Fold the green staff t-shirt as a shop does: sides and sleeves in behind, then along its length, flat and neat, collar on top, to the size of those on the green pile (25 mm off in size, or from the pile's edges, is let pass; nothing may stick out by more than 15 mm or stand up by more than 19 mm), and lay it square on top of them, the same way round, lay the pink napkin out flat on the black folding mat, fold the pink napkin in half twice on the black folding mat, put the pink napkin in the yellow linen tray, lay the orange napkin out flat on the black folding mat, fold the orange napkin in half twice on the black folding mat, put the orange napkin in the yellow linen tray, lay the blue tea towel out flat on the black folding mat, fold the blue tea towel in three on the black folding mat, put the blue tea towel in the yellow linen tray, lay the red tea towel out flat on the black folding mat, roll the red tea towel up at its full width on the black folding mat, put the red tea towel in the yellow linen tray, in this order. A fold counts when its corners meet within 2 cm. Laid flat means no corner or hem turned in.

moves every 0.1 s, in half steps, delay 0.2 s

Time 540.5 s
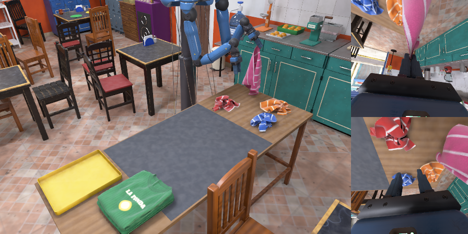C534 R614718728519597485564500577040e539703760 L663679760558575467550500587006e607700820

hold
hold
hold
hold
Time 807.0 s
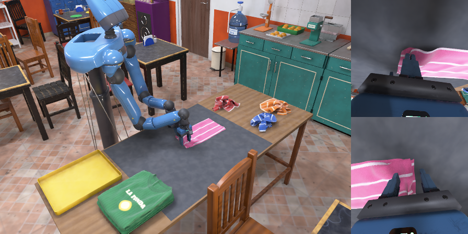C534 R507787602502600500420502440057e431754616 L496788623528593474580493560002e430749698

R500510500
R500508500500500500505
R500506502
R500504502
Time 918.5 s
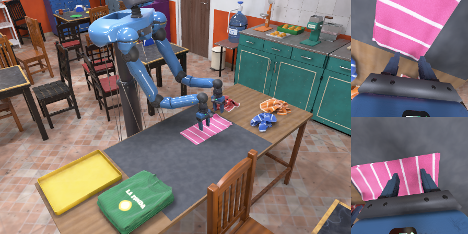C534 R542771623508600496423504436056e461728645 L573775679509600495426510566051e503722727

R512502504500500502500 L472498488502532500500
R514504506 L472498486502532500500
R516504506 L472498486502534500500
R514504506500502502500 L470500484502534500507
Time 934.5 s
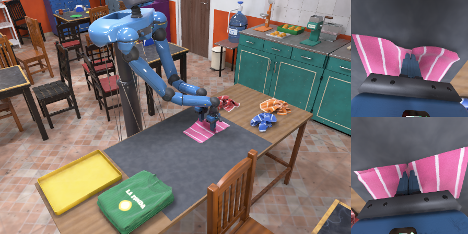C534 R558786635500600500421500438006e480716646 L539781658501600498579500561002e489726722

hold
hold
hold
hold
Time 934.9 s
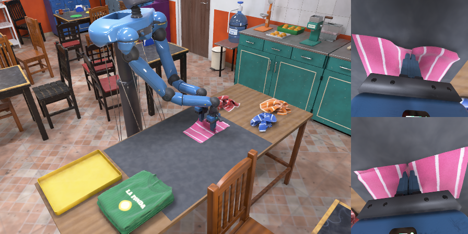C534 R558786635500600500421500438006e480716646 L539781658501600498579500561002e489726722

hold
hold
hold
hold
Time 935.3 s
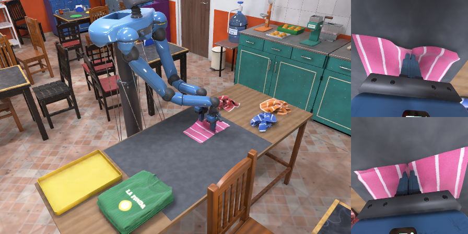C534 R558786635500600500421500438006e480716646 L539781658501600498579500561002e489726722

hold
hold
hold
hold
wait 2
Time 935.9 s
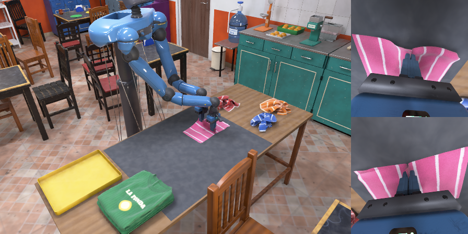C534 R558786635500600500421500438006e480716646 L539781658501600498579500561002e489726722

hold
hold
hold
hold
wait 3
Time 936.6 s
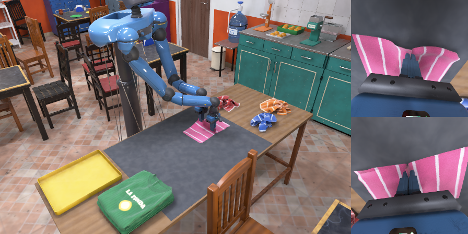C534 R558786635500600500421500438006e480716646 L539781658501600498579500561002e489726722

hold
hold
hold
hold
R500488500500500498490
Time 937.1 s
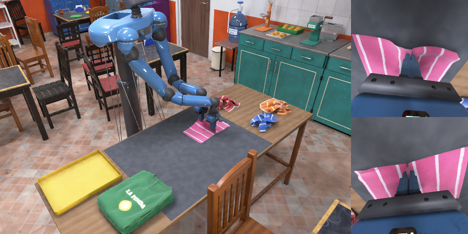C534 R558786635500600500421500438006e480716646 L539781658501600498579500561002e489726722

R500478500
R498476500
R500478500
hold
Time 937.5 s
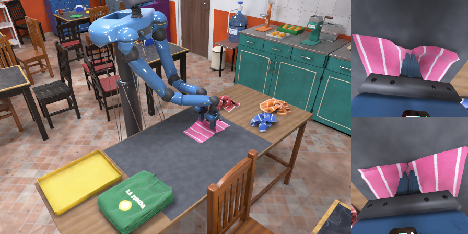C534 R558783635501600500421501438006e479717646 L539781658501600498579500561002e489726722

R500496500
hold
hold
hold
hold
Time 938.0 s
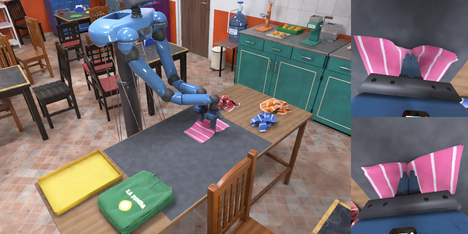C534 R558781635501600500421500438006e479717646 L539781658501600498579500561002e489726722

hold
hold
hold
hold
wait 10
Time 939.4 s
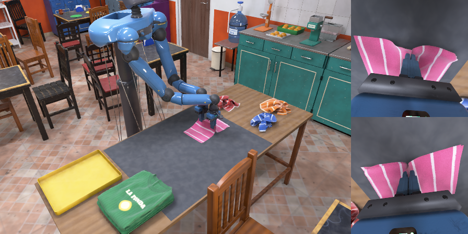C534 R558781635501600500421500438006e479717646 L539781658501600498579500561002e489726722

hold
hold
hold
hold
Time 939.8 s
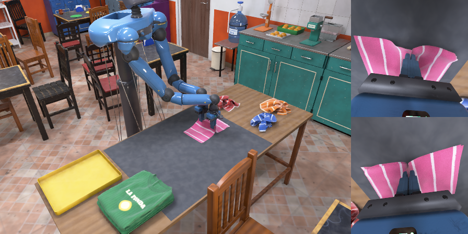C534 R558781635500600500421500438006e479717646 L539781658501600498579500561002e489726722

hold
hold
hold
hold
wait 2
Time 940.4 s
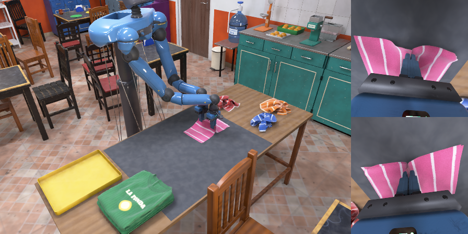C534 R558781635501600500421500438006e479717646 L539781658501600498579500561002e489726722

hold
hold
hold
hold
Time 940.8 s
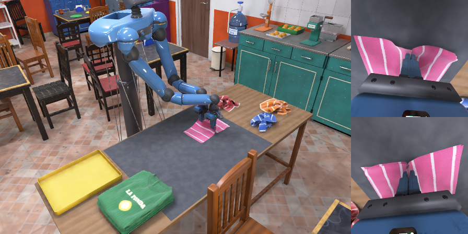C534 R558781635501600500421500438006e479717646 L539781658501600498579500561002e489726722

hold
hold
hold
hold
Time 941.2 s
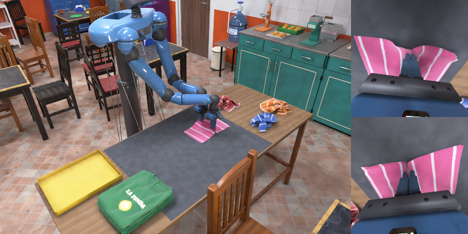C534 R558781635500600500421500438006e479717646 L539781658501600498579500561002e489726722

hold
hold
hold
hold
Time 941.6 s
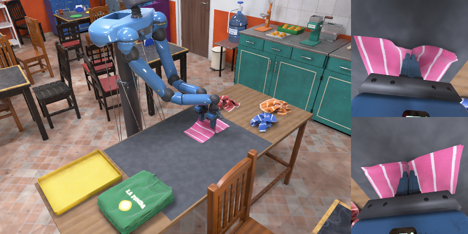C534 R558781635501600500421500438006e479717646 L539781658501600498579500561002e489726722

hold
hold
hold
hold
